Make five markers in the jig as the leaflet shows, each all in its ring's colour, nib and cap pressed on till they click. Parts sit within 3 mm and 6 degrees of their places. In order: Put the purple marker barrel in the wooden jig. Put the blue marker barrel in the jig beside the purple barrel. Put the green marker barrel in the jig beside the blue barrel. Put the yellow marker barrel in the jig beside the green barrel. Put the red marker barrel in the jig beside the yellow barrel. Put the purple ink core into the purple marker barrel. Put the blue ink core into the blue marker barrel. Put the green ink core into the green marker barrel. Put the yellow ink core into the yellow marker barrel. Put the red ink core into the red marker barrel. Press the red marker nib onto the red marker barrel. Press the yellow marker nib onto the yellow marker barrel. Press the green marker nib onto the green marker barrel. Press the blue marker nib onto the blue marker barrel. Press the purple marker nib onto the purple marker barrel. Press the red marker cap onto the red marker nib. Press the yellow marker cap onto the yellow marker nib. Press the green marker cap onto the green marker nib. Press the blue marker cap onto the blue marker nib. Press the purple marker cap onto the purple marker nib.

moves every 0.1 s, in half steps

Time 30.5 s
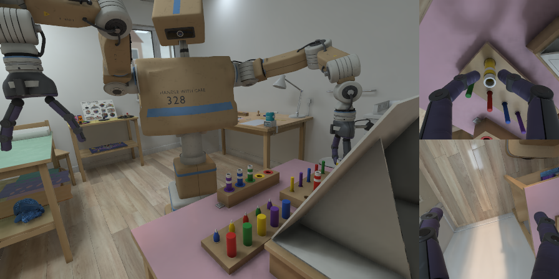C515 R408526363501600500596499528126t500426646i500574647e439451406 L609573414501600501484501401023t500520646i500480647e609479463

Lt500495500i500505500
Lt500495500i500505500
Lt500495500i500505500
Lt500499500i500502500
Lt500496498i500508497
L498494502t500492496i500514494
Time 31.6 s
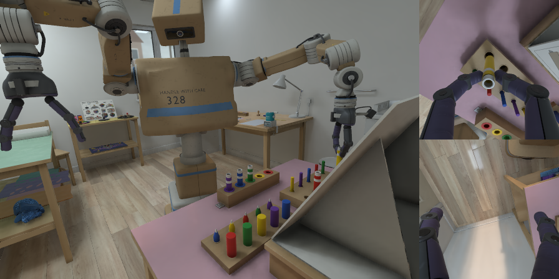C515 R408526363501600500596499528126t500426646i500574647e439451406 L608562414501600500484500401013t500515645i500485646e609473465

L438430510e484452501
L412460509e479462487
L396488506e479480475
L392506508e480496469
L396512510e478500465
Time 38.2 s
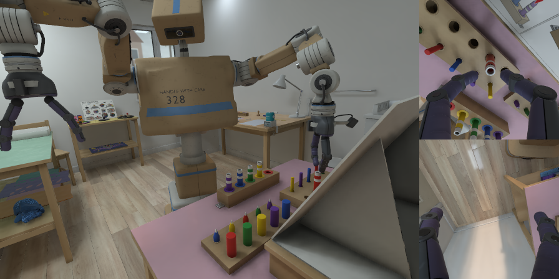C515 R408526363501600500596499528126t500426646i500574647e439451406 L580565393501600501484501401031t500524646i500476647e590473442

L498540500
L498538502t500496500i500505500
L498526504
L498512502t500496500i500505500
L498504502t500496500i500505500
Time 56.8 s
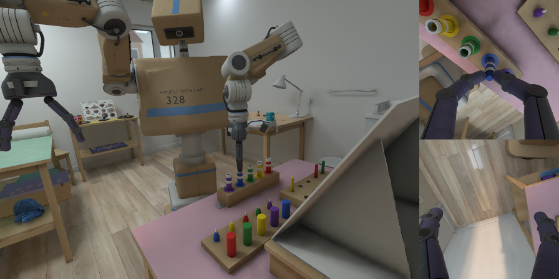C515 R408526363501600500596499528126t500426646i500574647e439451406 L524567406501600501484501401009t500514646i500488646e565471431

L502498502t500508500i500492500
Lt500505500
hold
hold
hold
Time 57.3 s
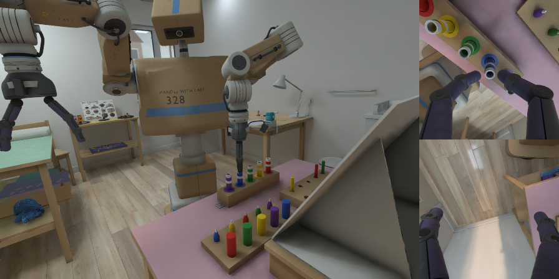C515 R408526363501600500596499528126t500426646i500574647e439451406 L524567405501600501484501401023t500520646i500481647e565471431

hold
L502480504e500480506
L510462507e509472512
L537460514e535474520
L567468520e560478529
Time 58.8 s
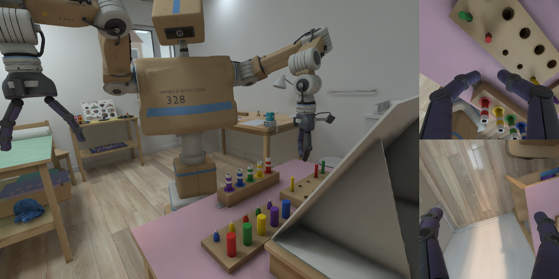C515 R408526363501600500596499528126t500426646i500574647e439451406 L583566420500600501484501401023t500520646i500480647e605470460

L594508529
L588508525
L569506518
L543502514
L521498509
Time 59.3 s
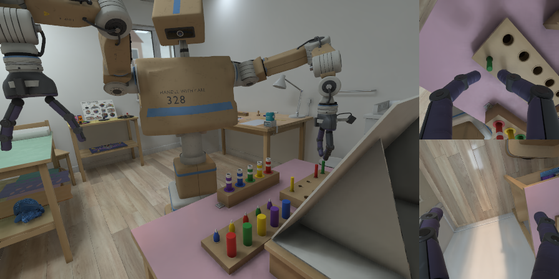C515 R408526363501600500596499528126t500426646i500574647e439451406 L601568425500600501484501401023t500520646i500480647e612475472

hold
hold
hold
L498498500
hold
L498506500
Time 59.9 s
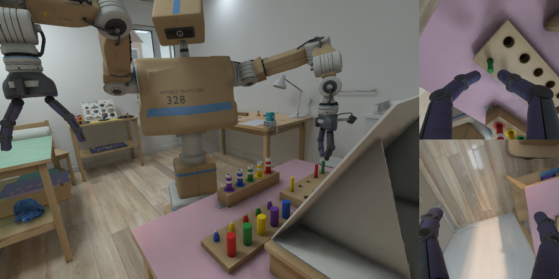C515 R408526363501600500596499528126t500426646i500574647e439451406 L601568425501600501484501401023t500520646i500480647e612475472

L498514500
L498520498
L496520498t500496500i500505500
L496514500
L498508502t500496500i500505500
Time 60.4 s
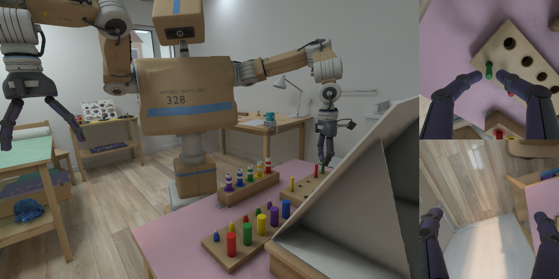C515 R408526363501600500596499528126t500426646i500574647e439451406 L601573424501600501484501401018t500518646i500482647e612477470

L498502502t500496500i500505500
Lt500496500i500505500
Lt500496500i500505500
Lt500496500i500505500
Lt500499500i500503499
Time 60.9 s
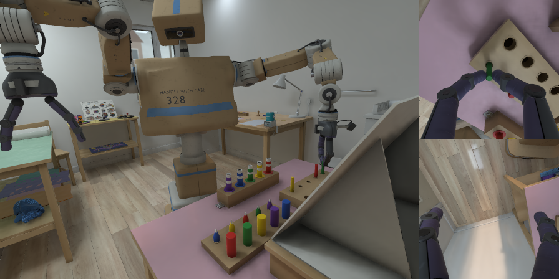C515 R408526363501600500596499528126t500426646i500574647e439451406 L601574424501600501484501401006t500512646i500489647e612478470

L498494502t500496498i500507496
L498480502t500493496i500512494
L498460500t500492496i500512494
L496432500t500492497i500512495
L486414501
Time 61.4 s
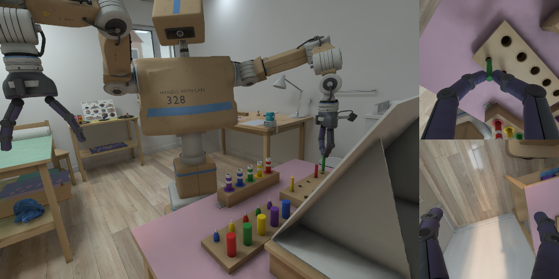C515 R408526363501600500596499528126t500426646i500574647e439451406 L601564424501600500484500401004t500511645i500490646e612474472

L454424495
L421448489
L405468485
L399480488
L397484488e455468447
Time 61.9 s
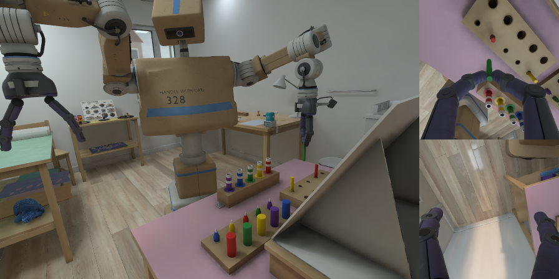C515 R408526363501600500596499528126t500426646i500574647e439451406 L579553421501600501485501401004t500511646i500490646e606467465

L399486486e449464445
L397486486e445476441
L395488484e443486441
L393488484e437488442
L395486486e433490446
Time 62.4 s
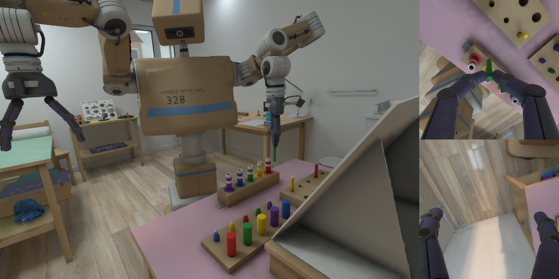C515 R408526363501600500596499528126t500426646i500574647e439451406 L552551416501600501484501401004t500511646i500490646e591460450

L399484486e431490452
L407486485
L427488488
L454492493
L480496499
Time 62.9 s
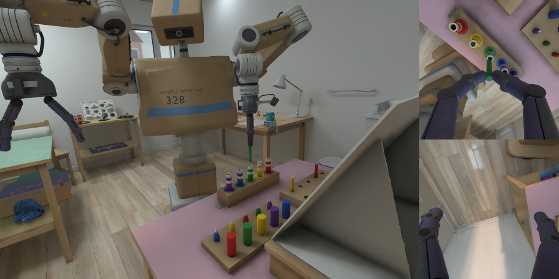C515 R408526363501600500596499528126t500426646i500574647e439451406 L533548413501600501485501401004t500511646i500490646e575458440

L494498502
hold
hold
L504508502
L506516502
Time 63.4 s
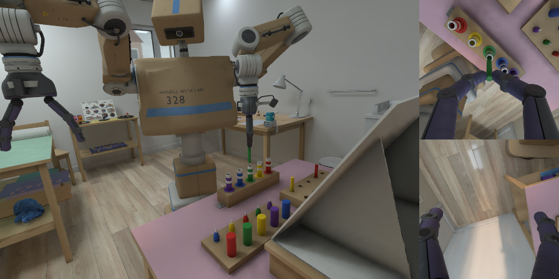C515 R408526363501600500596499528126t500426646i500574647e439451406 L533550413501600501484501401004t500511646i500490646e575458440

L504518502
L502518502
L502524502
L500532504
L500540504
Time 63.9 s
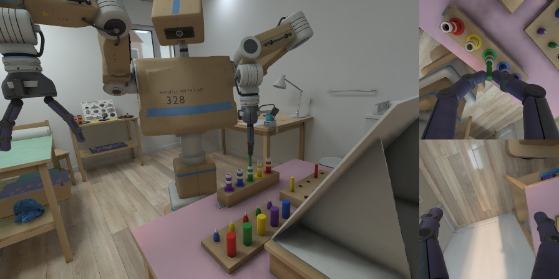C515 R408526363501600500596499528126t500426646i500574647e439451406 L533557413501600501484501401004t500511646i500490646e575463438

L502546504
L502540502
L500532502t500494498i500509497
L500522502t500498499i500503499
L500510502t500501500i500499500
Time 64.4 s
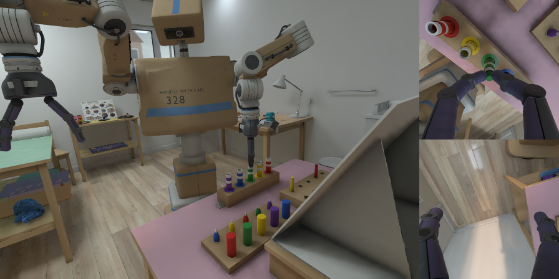C515 R408526363501600500596499528126t500426646i500574647e439451406 L534566412501600501484501401006t500512646i500489646e575470435

L500502502t500503500i500497500
Lt500505500i500495500
Lt500508500i500492500
Lt500505500
Li500496500
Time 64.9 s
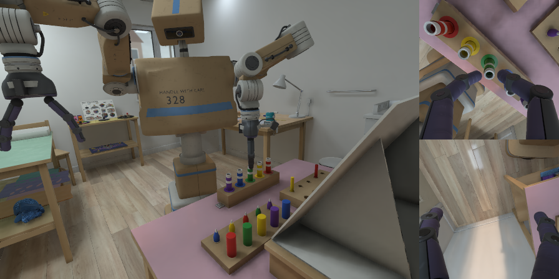C515 R408526363501600500596499528126t500426646i500574647e439451406 L534567412501600501484501401022t500520646i500481647e575470435

L500494502
L500480502
L508468500
L533470484
L560482466e527486518
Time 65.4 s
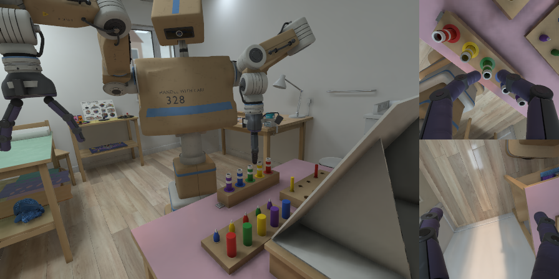C515 R408526363501600500596499528126t500426646i500574647e439451406 L538562410501600501484501401022t500520646i500481647e577467437

L578500455
L583518453
L582524455
L574522460
L556516469
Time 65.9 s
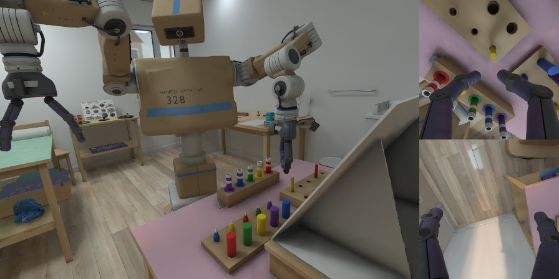C515 R408526363501600500596499528126t500426646i500574647e439451406 L559566397500600501484501401022t500520646i500481647e583470439

L537512482
L518506491
hold
hold
hold
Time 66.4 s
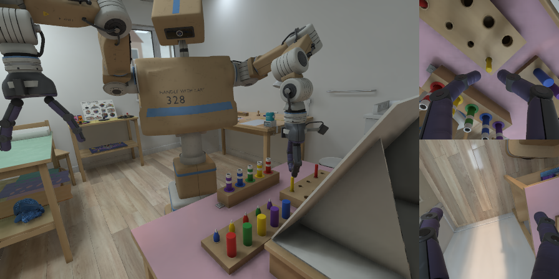C515 R408526363501600500596499528126t500426646i500574647e439451406 L562568395501600501484501401022t500520646i500481647e584472439

hold
hold
L498496502
L496496502
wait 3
L500506504
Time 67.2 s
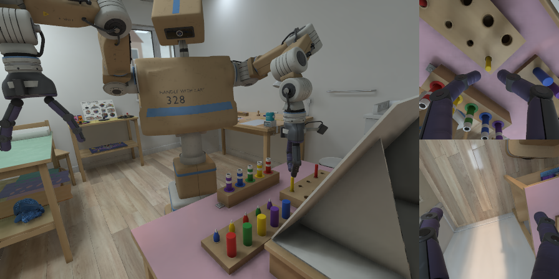C515 R408526363501600500596499528126t500426646i500574647e439451406 L562568395501600501484501401022t500520646i500481647e584472439

L502516504
L502524504
L502524502t500495500i500505500
L502518502
L500510502t500495500i500505500
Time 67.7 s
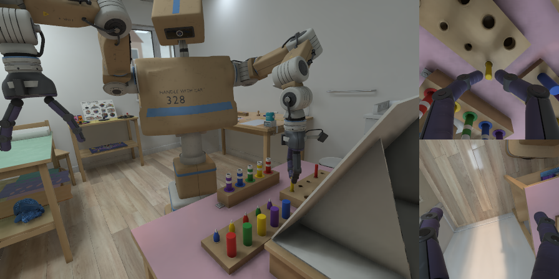C515 R408526363501600500596499528126t500426646i500574647e439451406 L562574395501600501484501401014t500515646i500484647e584475438

Lt500495500i500505500
Lt500495500i500505500
L500498504t500495500i500505500
Lt500499500i500501500
Lt500497498i500506497
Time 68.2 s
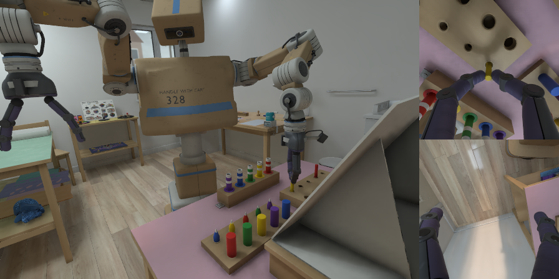C515 R408526363501600500596499528126t500426646i500574647e439451406 L562574396501600501484501401007t500511646i500488647e584476438

L500496502t500494497i500511495
L500482502t500492496i500513494
L498462502
L498436504t500492497
L496420508
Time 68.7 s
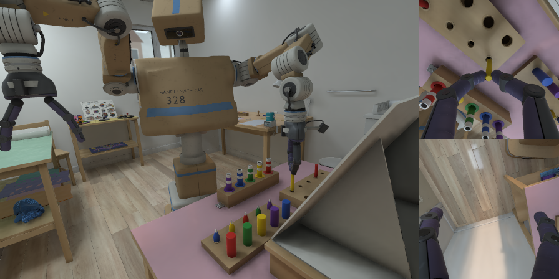C515 R408526363501600500596499528126t500426646i500574647e439451406 L562565396501600500484500401004t500510645i500489646e584472439

L481418525
L463430546e499450522
L448448563
L442466571
L442476571
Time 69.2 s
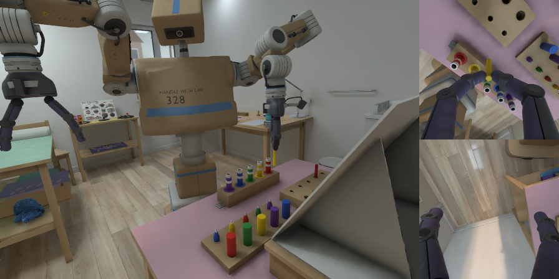C515 R408526363501600500596499528126t500426646i500574647e439451406 L552551408501600500484500401004t500510646i500489646e586460445

L446482567
L457488553
L470492538
L483494521
hold
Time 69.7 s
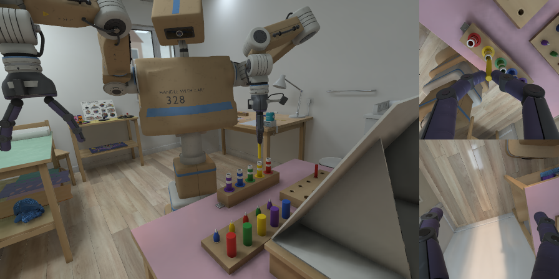C515 R408526363501600500596499528126t500426646i500574647e439451406 L542548419501600500484500401004t500510646i500489646e585457446

hold
hold
L500508504
L500518504
L500522504
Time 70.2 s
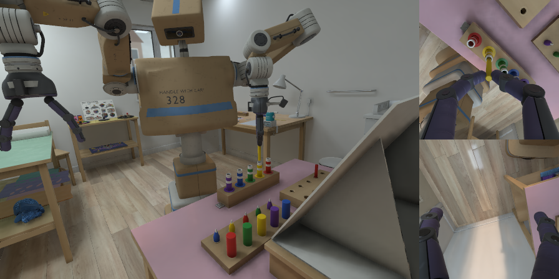C515 R408526363501600500596499528126t500426646i500574647e439451406 L543551419501600501484501401004t500510646i500489646e585459445

L498520504
L498524504
L500530502
L500540502
L500546500
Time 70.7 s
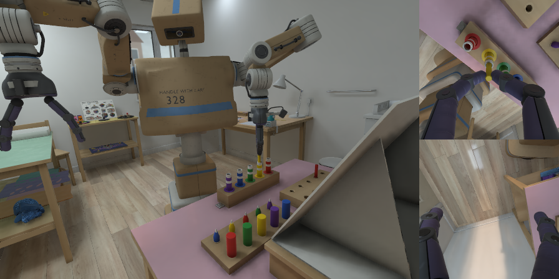C515 R408526363501600500596499528126t500426646i500574647e439451406 L542560419501600501484501401004t500510646i500489646e585464442

L502542502e497526486
L500532502t500494498i500509497e497518490
L500520504t500498499i500503499
L498510504t500501500i500499500
Lt500503500i500497500
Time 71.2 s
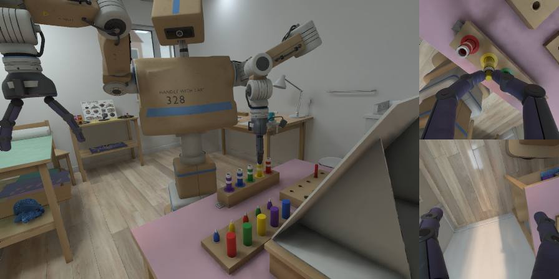C515 R408526363501600500596499528126t500426646i500574647e439451406 L542567420501600501484501401007t500512646i500488646e584469440

Lt500505500i500495500
Lt500509500i500492500
Li500494500
Lt500504500i500497500
hold
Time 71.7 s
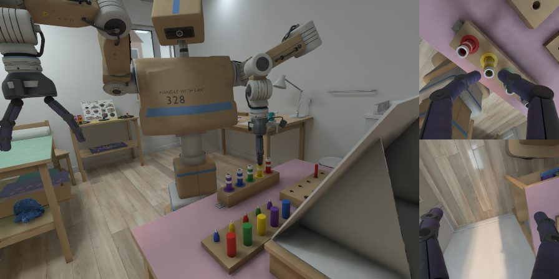C515 R408526363501600500596499528126t500426646i500574647e439451406 L542567420501600501484501401023t500521646i500481646e584469440

Lt500499500
hold
L502488502
L502470502
L522462503
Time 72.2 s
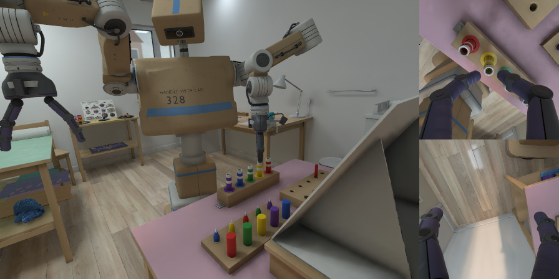C515 R408526363501600500596499528126t500426646i500574647e439451406 L543564419501600500484501401022t500520646i500481646e584467441

L560470505
L594488501
L606504498
L610514496e553514547
L608516498e545514546
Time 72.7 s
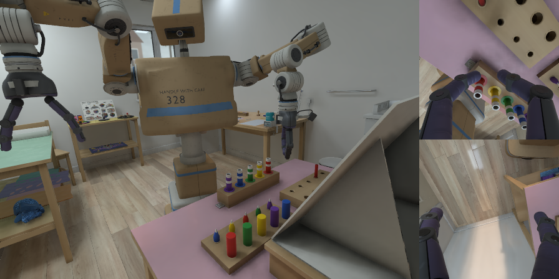C515 R408526363501600500596499528126t500426646i500574647e439451406 L568563419500600501484501401022t500520646i500481646e599467453

L606518498e538514542
L602520496e532524532
L586516495e527530524
L562512498e519524517
L536506500e508514508
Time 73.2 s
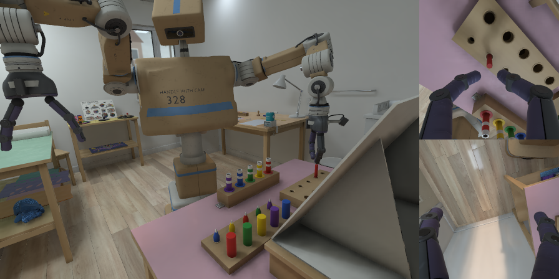C515 R408526363501600500596499528126t500426646i500574647e439451406 L591568417500600501484501401022t500520646i500481646e607473463

L512502501
L500498500
hold
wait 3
L496496502
hold
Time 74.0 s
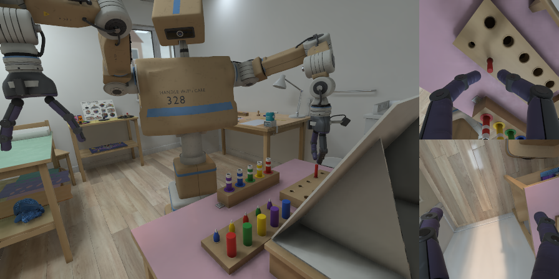C515 R408526363501600500596499528126t500426646i500574647e439451406 L591568417501600501484501401022t500520646i500481646e608474463

hold
hold
L496506500
L496514500
L496520500
L498522500t500496500i500505500
